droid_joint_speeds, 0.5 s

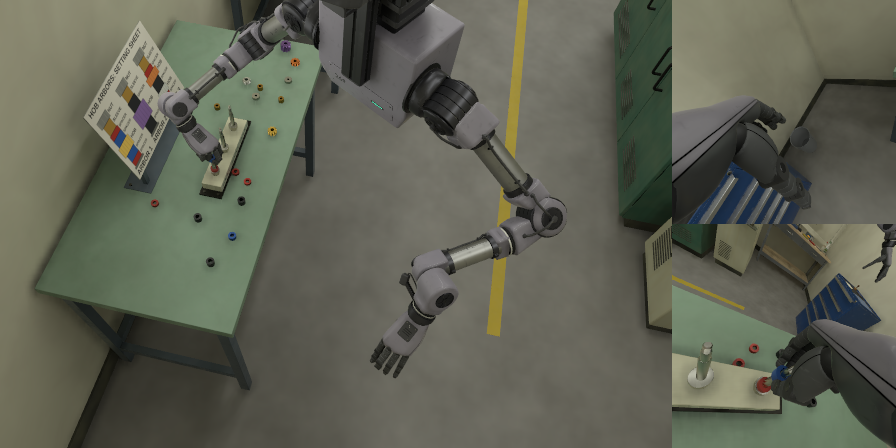R joints -9 42 86 78 -88 -108, 281 -436 133, 0 0 -100, -17 99 0, 18, tips 15 30 124, 22 63 125, 5 64 125, -12 43 56, -28 40 51. L joints -24 56 122 30 -54 33, 408 432 305, 0 0 -100, -100 0 0, 96, tips 15 12 123, 26 -105 124, 5 -106 125, -16 -106 122, -40 -102 103. Torso joints 738. Base. Camera 854 604 1677, -38 -32 -87, -69 73 3

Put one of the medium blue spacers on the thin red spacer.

[0.16, -0.19, -0.35, -0.20, -0.01, -0.24, 0.97, 0.000, 0.000, 0.000, 0.000, 0.000, 0.000, 0.000, 0.000, 0.000, 0.000, 0.000, 0.000, 0.000, 0.000, 0.000, 0.00, 0.00, 0.00, 0.00, 0.00, 0.00, 0.00, 0.000, 0.000, 0.000, 0.000, 0.000, 0.000, 0.000, 0.000, 0.000, 0.000, 0.000, 0.000, 0.000, 0.000, 0.000, 0.000, 0.000, 0.000, 0.000]
